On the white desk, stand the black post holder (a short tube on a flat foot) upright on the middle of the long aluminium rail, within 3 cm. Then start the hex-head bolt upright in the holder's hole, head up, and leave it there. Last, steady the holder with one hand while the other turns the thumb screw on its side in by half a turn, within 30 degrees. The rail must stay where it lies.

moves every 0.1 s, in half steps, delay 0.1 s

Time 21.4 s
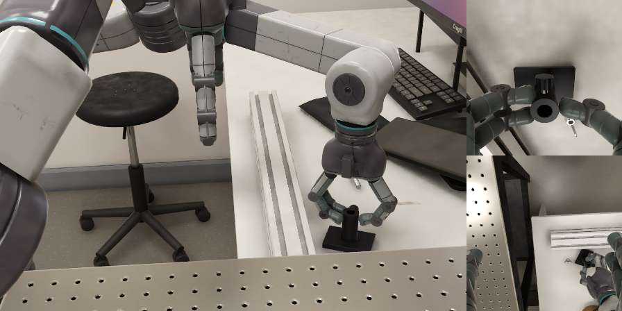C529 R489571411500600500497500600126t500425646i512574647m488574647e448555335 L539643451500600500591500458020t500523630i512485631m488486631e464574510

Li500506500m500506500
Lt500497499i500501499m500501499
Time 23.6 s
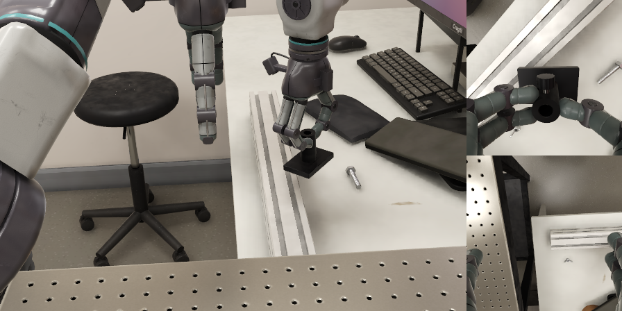C529 R489571411500600500497500600126t500425646i512574647m488574647e448555335 L522620477500600500560500580016t500521629i512487631m488487631e452551540

L469494546500428500500e482504545
L469492546500428500500e480504544
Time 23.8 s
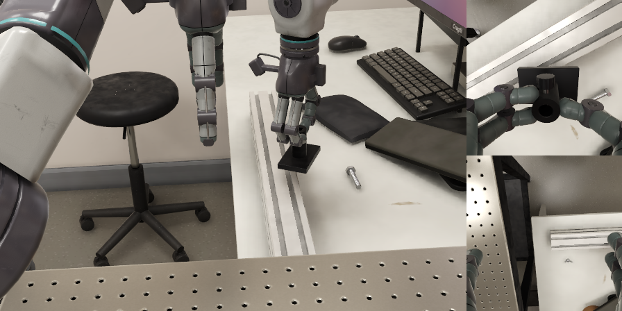C529 R489571411500600500497500600126t500425646i512574647m488574647e448555335 L520620482500600500538500593016t500521629i512487631m488487631e449550545

L469494546500430500500e482512545
L470496542500436500500e487514536
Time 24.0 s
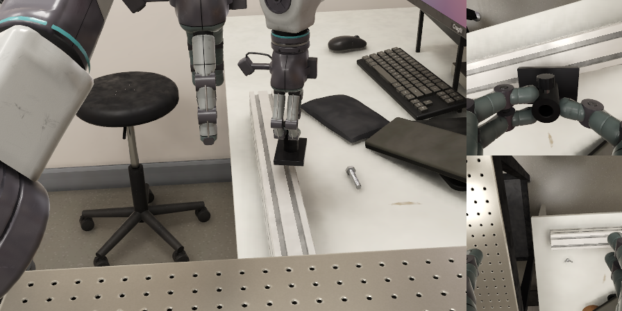C529 R489570411500600500497500600126t500425646i512574647m488574647e448555335 L517620486501600500514500599016t500521629i512487631m488487631e446551550

L475502536501446503500
L484512522500462500500
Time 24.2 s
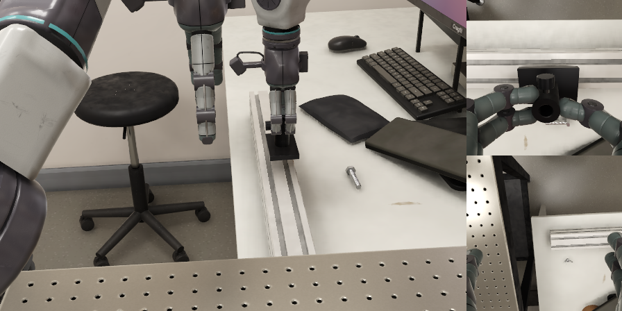C529 R489571411500600500497500600126t500425646i512574647m488574647e448555335 L514620490500600500493500600016t500521629i512487631m488487631e444551554

L490524511500478500500
L494520506
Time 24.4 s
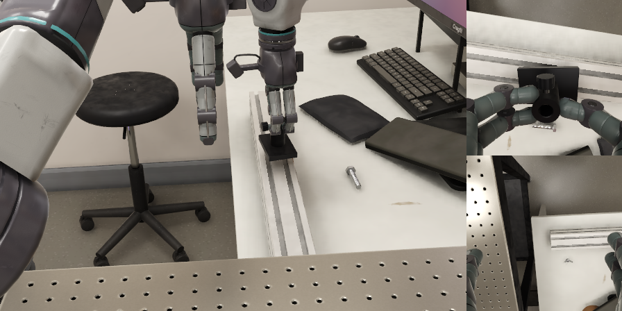C529 R489571411500600500497500600126t500425646i512574647m488574647e448555335 L513623492500600500484500599016t500521629i512487631m488487631e444552556

L497508503
L498498499500500500500
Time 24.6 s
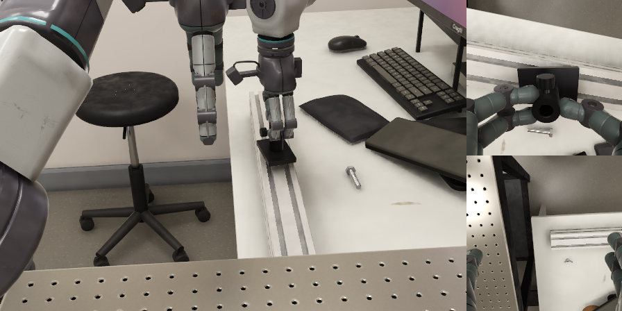C529 R489571411500600500497500600126t500425646i512574647m488574647e448555335 L513624492500600500484500599016t500521629i512487631m488487631e444552556

L498496499
Lt500492497i500509495
L500500500496502499500
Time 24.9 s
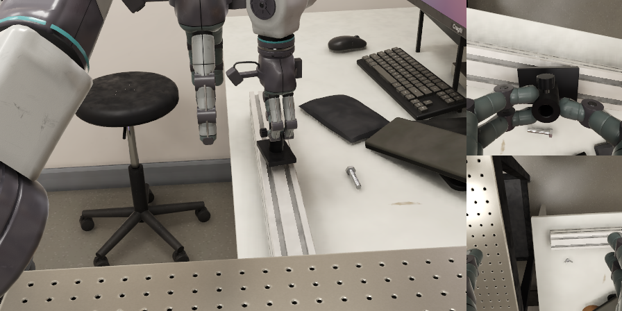C529 R489571411500600500497500600126t500425646i512574647m488574647e448555335 L513625492500600500483500599016t500521629i512487631m488487631e444552556

L500506500492502497500
L499510502491502497500
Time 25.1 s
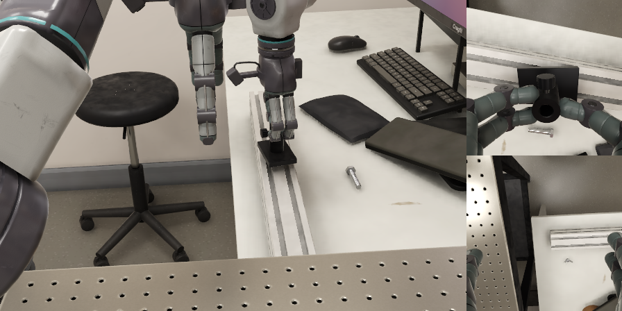C529 R489571411500600500497500600126t500425646i512574647m488574647e448555335 L513626492501600498484503599016t500521629i512487631m488487631e444553557

L499508502492502497500
L499508502
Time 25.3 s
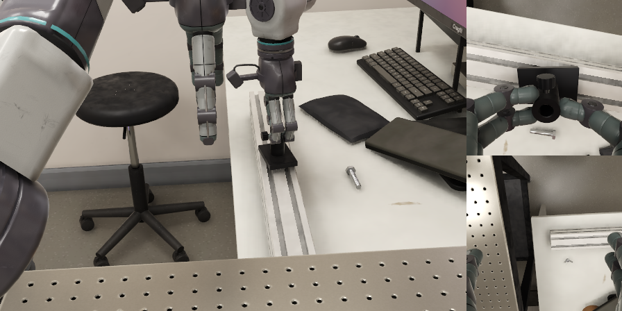C529 R489571411500600500497500600126t500425646i512574647m488574647e448555335 L514627492502600495485505599016t500521629i512487631m488487631e443554558

L498506499
hold
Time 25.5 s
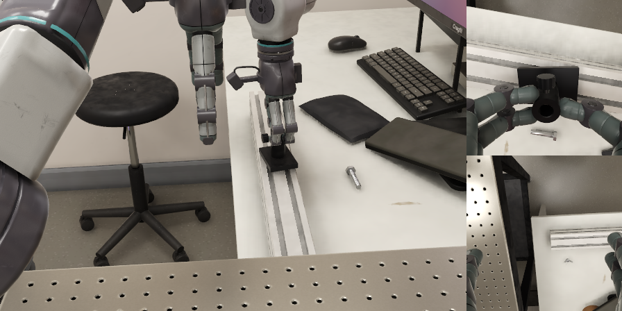C529 R489571411500600500497500600126t500425646i512574647m488574647e448555335 L514628492502600494485506599016t500521629i512487631m488487631e443555559

hold
Lt500494498i500507496m500506497
Lt500498499i500502499m500502499
Lt500501500i500499500m500499500
Lt500501500
Lt500502500i500498500m500498500
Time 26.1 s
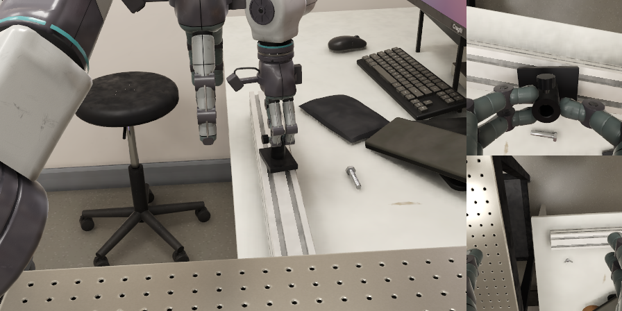C529 R489571411500600500497500600126t500425646i512574647m488574647e448555335 L514628492502600494485506599019t500522630i512486631m488486631e443555559

Lt500503500i500497500m500497500
Lt500506501i500492500m500492500
Lt500505500i500491500m500491500
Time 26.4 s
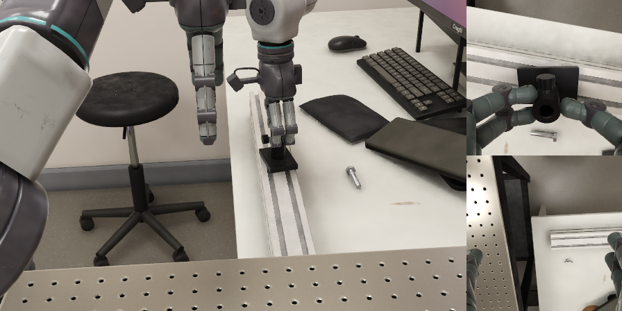C529 R489571411500600500497500600126t500425646i512574647m488574647e448555335 L514628492502600494485506599022t500524630i512484631m488485631e443555559

Lt500502500
Lt500498499i500497499
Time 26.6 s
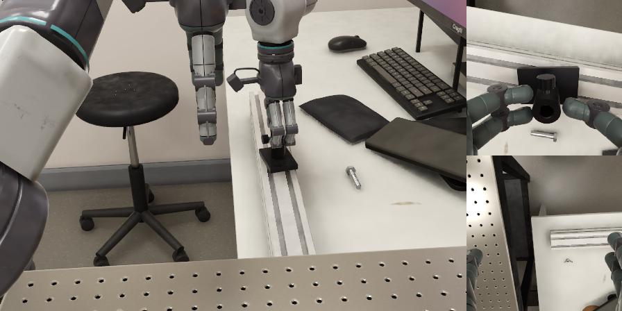C529 R489571411500600500497500600126t500425646i512574647m488574647e448555335 L514628492502600494485506599031t500527630i512479631m488479631e443555559

hold
hold
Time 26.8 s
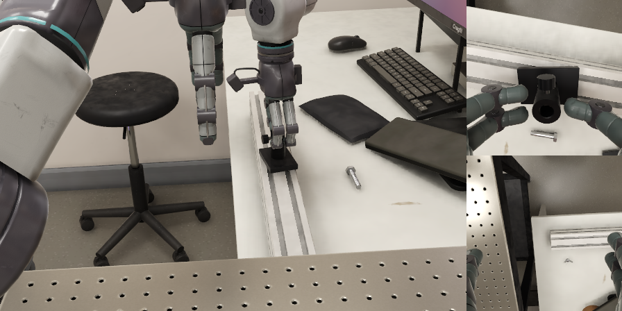C529 R489571411500600500497500600126t500425646i512574647m488574647e448555335 L514628492502600494485506599032t500526629i512477631m488477631e443555559

L498490499t500499500m500500499
L500458500500504500500
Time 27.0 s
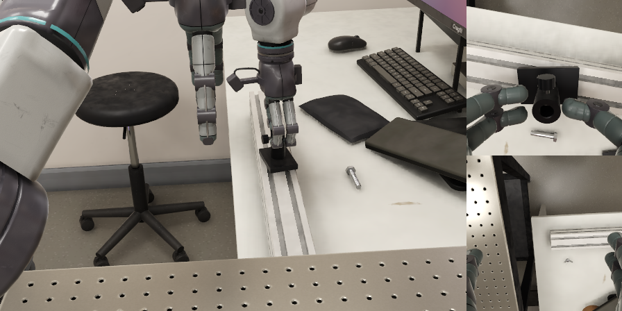C529 R489571411500600500497500600126t500425646i512574647m488574647e448555335 L514628492502600494485506599031t500525629i512477630m488477631e443555559

L506426502500512500500
L524434504501534498500
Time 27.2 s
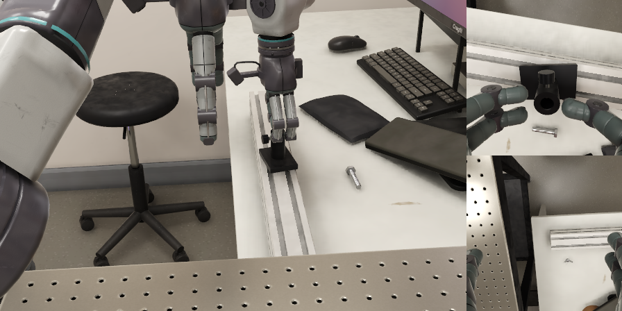C529 R489571411500600500497500600126t500425646i512574647m488574647e448555335 L514621492501600494489506599031t500525629i512477630m488477630e443553558

L543466509503558499500
L554498510505572498500e537520462
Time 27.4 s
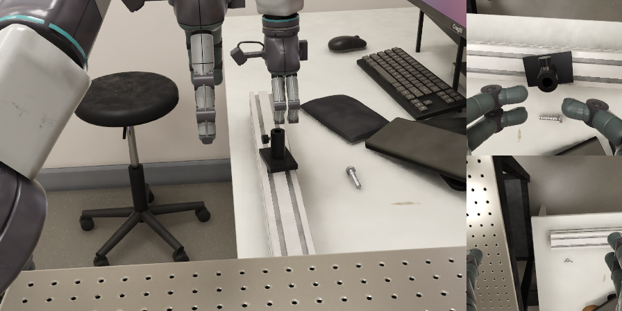C529 R489570411500600500497500600126t500425646i512574647m488574647e448555335 L519617493501600494508506599031t500525629i512477630m488477630e445554556

L555508511503574497500e535522460
L556508509503576497500
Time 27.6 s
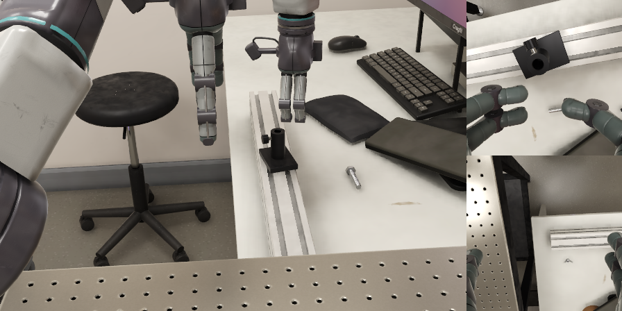C529 R489571411500600500497500600126t500425646i512574647m488574647e448555335 L525618494500600495534504594031t500525629i512477630m488477630e448555553

L552508510503574497500
L554508510503576497500
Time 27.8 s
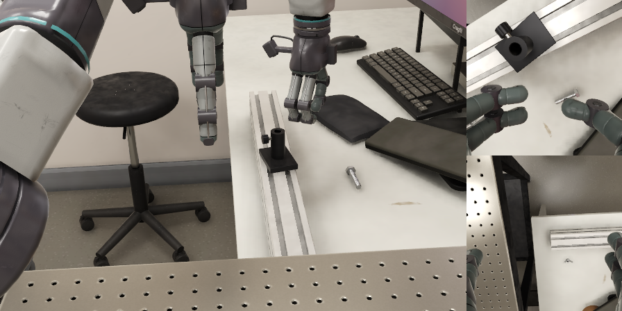C529 R489571411500600500497500600126t500425646i512574647m488574647e448555335 L530619495500600496558503582031t500525629i512477630m488477630e451558549

L554508510503576497500
L554510510503576497500
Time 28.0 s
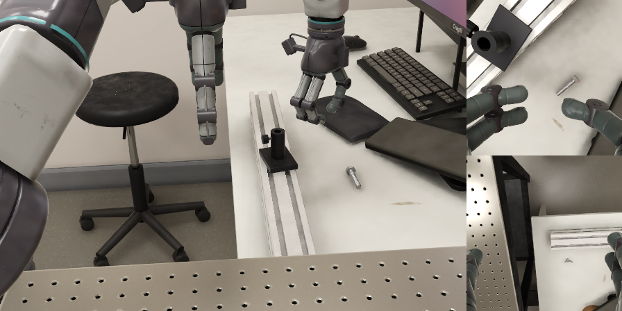C529 R489571411500600500497500600126t500425646i512574647m488574647e448555335 L536620496499600497577502564031t500525629i512477630m488477630e454561545

L554512509503574497500
L550530509503568499500
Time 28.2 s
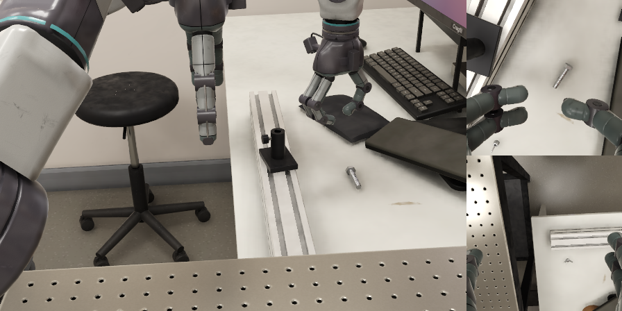C529 R489571411500600500497500600126t500425646i512574647m488574647e448555335 L542622497499600498591501541031t500525629i512477630m488477630e457564540

L542552506503560499500
L523576506503538499500
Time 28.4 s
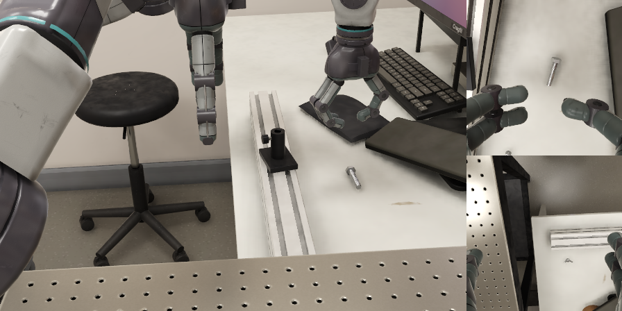C529 R489571411500600500497500600126t500425646i512574647m488574647e448555335 L547627498499600499598501520031t500525629i512477630m488477630e460568535

L508586503
L497582501
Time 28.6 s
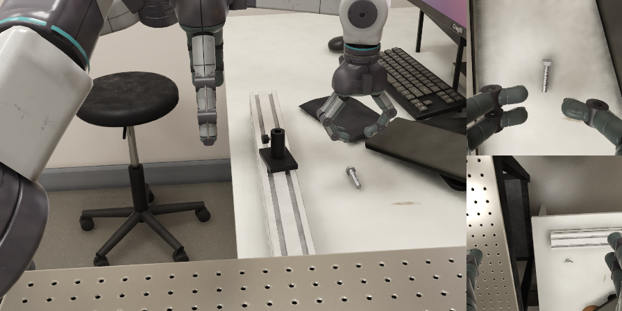C529 R489571411500600500497500600126t500425646i512574647m488574647e448555335 L548636498499600500599501513031t500525629i512477630m488477630e461573534

L496562501
L496534501
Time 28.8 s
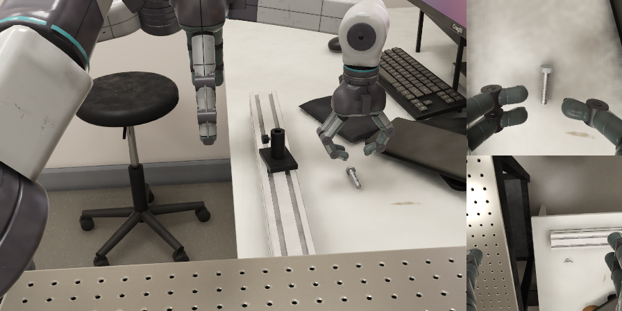C529 R489571411500600500497500600126t500425646i512574647m488574647e448555335 L548644498499600500599501513031t500525629i512477630m488477630e461576535

hold
hold
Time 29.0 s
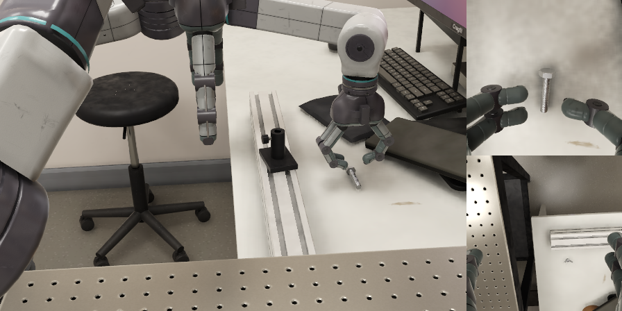C529 R489571411500600500497500600126t500425646i512574647m488574647e448555335 L548645498499600500599501514031t500525629i512477630m488477630e461576535

hold
L497496501
L497500501t500497500i500503500m500502500
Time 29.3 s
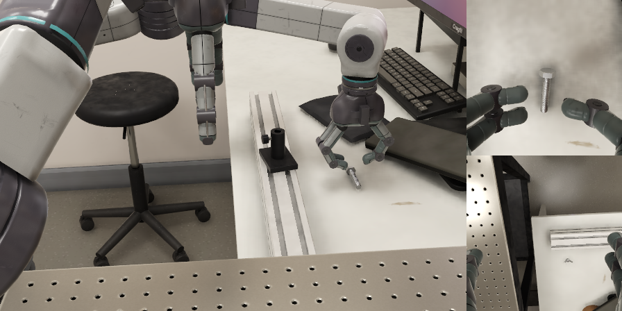C529 R489571411500600500497500600126t500425646i512574647m488574647e448555335 L548645498499600500599501514031t500525629i512477630m488477630e461577535

L497514501501502498500t500499500i500501500m500501500
L497528501501504498500t500496499i500503499m500503499
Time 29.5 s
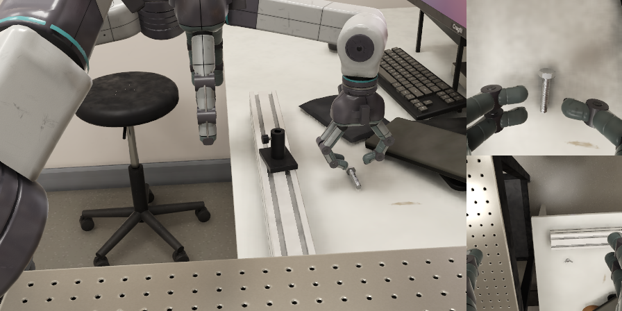C529 R489571411500600500497500600126t500425646i512574647m488574647e448555335 L548646498499600500599501514029t500524629i512478630m488478630e461577535

L499532502t500501500i500501500m500500501
L499528502500502500500t500497499i500502499m500502499
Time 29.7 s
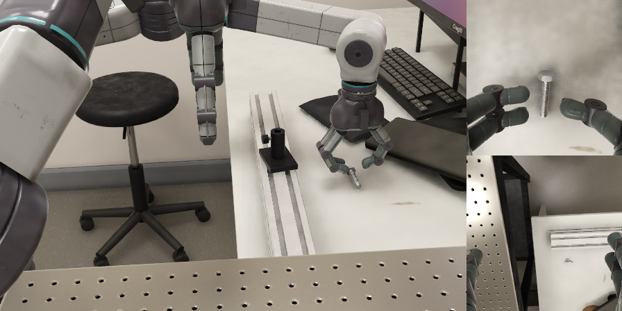C529 R489571411500600500497500600126t500425646i512574647m488574647e448555335 L549649498500600500599500512026t500522629i512479630m488479630e462579535

L497520501t500499501i500501501m500501501
L496512501t500498500i500501500m500502500
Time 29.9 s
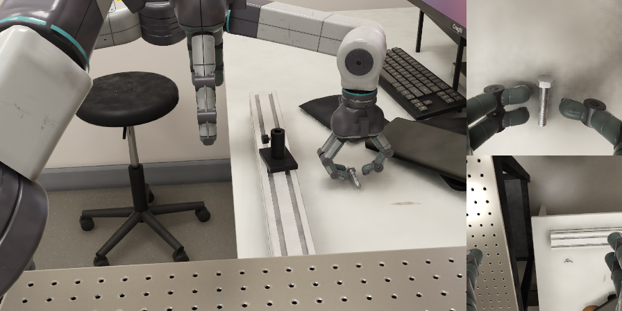C529 R489571411500600500497500600126t500425646i512574647m488574647e448555335 L549653499500600500599500511026t500522629i512480630m488479630e462580535

Lt500496499i500504499m500504499
L496500501t500500501i500500501m500501500
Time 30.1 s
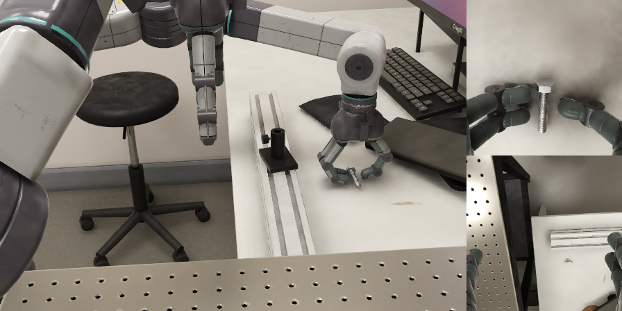C529 R489571411500600500497500600126t500425646i512574647m488574647e448555335 L549654499500600500599500511024t500521629i512480630m488480630e462581535

Lt500501500i500499500
Lt500502501i500498501
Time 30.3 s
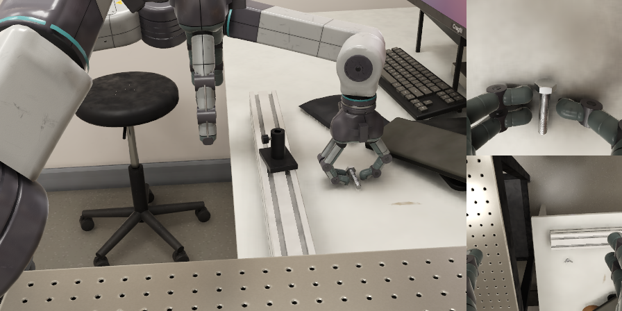C529 R489571411500600500497500600126t500425646i512574647m488574647e448555335 L549654499500600500599500511022t500521629i512481630m488481630e462581535

hold
Lm500499500
L498496499
hold
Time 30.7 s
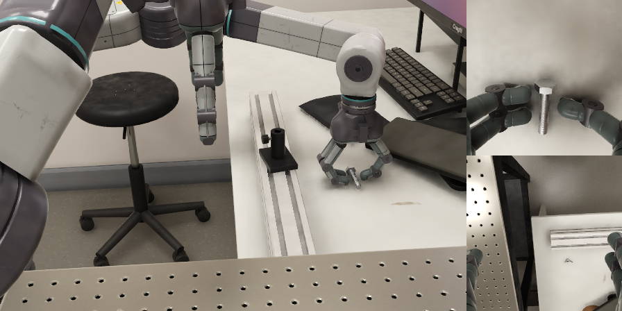C529 R489571411500600500497500600126t500425646i512574647m488574647e448555335 L549654499500600500599500511024t500521629i512480631m488480630e462581535

L496498499
hold
hold
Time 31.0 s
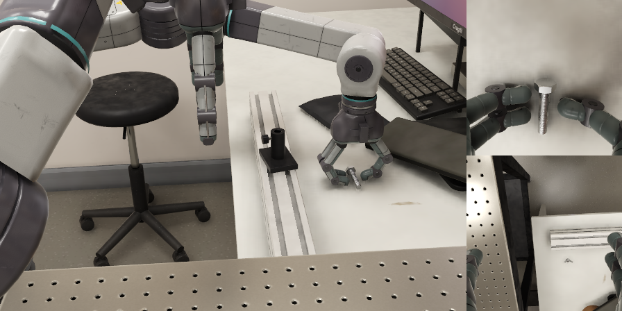C529 R489571411500600500497500600126t500425646i512574647m488574647e448555335 L549654498500600500599500511024t500521629i512480631m488480630e462581535

hold
Lt500495500i500505500m500505500
hold
L496500499t500495500
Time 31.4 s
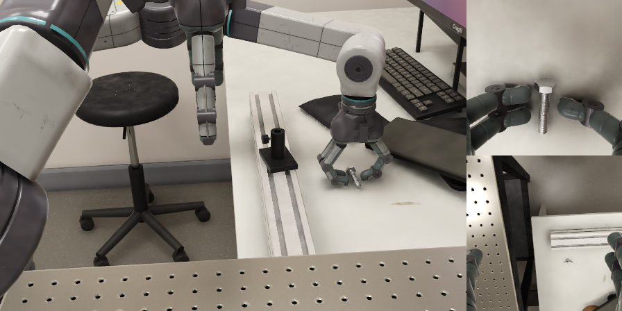C529 R489571411500600500497500600126t500425646i512574647m488574647e448555335 L549654498500600500599500511020t500519629i512482631m488482630e462581535

Lt500497500i500505500m500505500
L497500501t500498500i500505500m500505500
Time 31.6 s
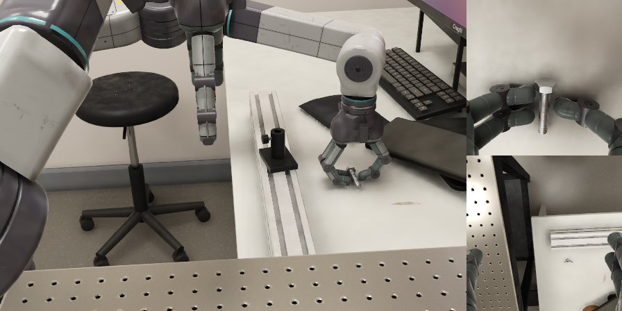C529 R489571411500600500497500600126t500425646i512574647m488574647e448555335 L549654498500600500599500511014t500516629i512485630m488485630e462581535

L497500501t500498500
Lt500497500i500505500m500505500
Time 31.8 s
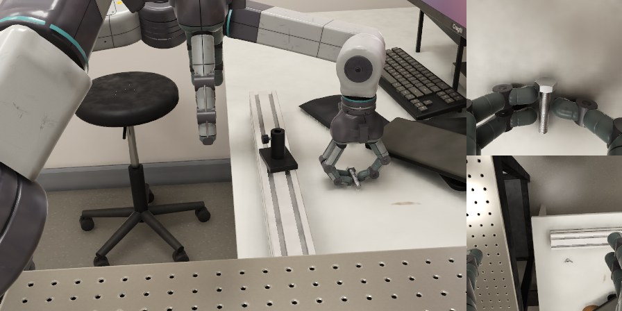C529 R489571411500600500497500600126t500425646i512574647m488574647e448555335 L549654498500600500599500511010t500515629i512488630m488488630e462581535

Lt500497500i500504500m500504500
L496502501t500501500i500505500m500502500
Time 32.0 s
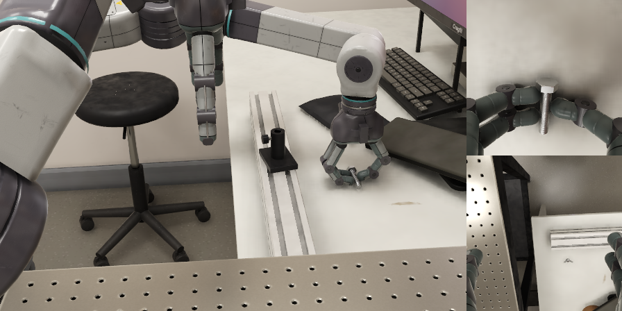C529 R489571411500600500497500600126t500425646i512574647m488574647e448555335 L549654498500600500599500511007t500514629i512490630m488490630e462581535

Lt500499499i500500499m500500499
L497500501t500497498i500501499m500502499
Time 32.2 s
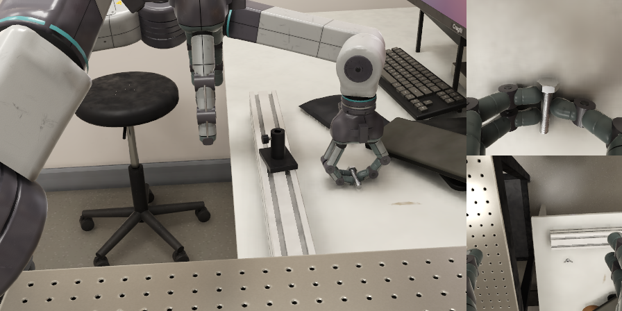C529 R489571411500600500497500600126t500425646i512574647m488574647e448555335 L549654498500600500599500511007t500515629i512491630m488490630e462581535

Lt500494497i500502498m500503498
hold
